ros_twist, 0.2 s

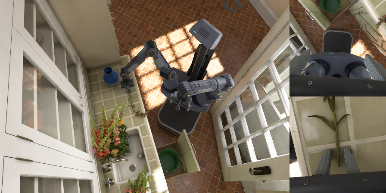R 320 -453 977, 19 16 -97, 65 -76 0, 26. L 376 24 1322, 0 0 -100, 0 -100 0, 110. Camera 869 100 2443, -35 -25 -90, -50 87 -4

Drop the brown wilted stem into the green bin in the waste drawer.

right_twist: {linear: {x: -0.001, y: -0.001, z: 0.002}, angular: {x: -0.03, y: 0.03, z: 0.00}}
right_gripper: {position: 0.000}
left_twist: {linear: {x: 0.000, y: 0.000, z: 0.000}, angular: {x: 0.00, y: 0.00, z: 0.00}}
left_gripper: {position: 0.110}
